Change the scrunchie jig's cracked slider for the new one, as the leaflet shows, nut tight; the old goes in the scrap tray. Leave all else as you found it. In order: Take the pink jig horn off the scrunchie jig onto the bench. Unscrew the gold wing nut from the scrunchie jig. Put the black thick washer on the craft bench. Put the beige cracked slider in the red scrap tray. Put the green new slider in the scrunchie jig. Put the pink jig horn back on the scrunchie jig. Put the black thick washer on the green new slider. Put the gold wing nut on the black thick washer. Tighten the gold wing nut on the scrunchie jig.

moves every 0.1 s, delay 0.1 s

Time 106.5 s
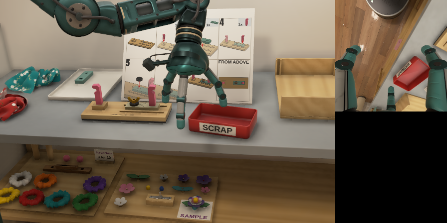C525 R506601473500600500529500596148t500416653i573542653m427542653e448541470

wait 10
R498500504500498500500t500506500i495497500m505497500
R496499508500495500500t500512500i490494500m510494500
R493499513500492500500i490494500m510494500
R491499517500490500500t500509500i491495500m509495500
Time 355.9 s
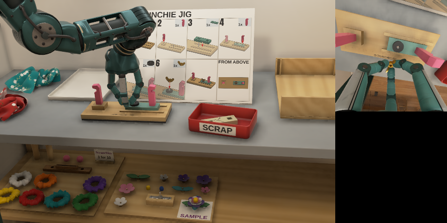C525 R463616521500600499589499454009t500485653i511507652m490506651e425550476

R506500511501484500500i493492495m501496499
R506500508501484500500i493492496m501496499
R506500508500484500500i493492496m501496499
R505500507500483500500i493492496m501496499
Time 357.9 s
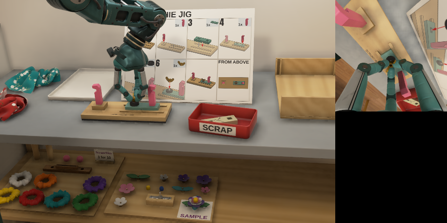C525 R468617530500600500596500526009t500486653i511507652m490506652e439533494

R500502500i493492495m501496499
R500500500i493492495m501496499
Ri493492495m501496499
Rt501509496i493492495m501496498
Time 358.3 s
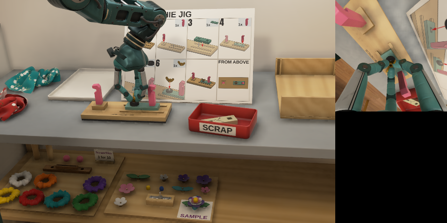C525 R468617530500600500596500526009t500486653i511507652m490506652e440532495

Rt501509496i493492495m501496498
Rt501509496i493492495m501496498
Rt501509496i493492495m501496499
Rt501509496i493492495m501496499
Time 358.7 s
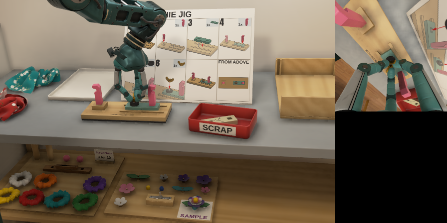C525 R468617530500600500596500526009t500486653i511507652m490506651e440532495

Rt501509496i493492495m501496499
R499500500t501509496i493492495m501496499
Rt501509496i493492496m501496499
R499501500t501509496i493492496m501496499
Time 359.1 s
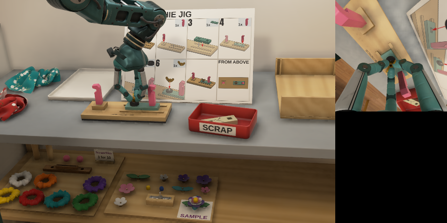C525 R468617530500600500596500526009t500486653i511507652m490506652e439533494

R500502500t501509496i493492496m502496499
R500503500i492492495m501496499
R500500500i493492495m501496499
Ri493492495m501496499
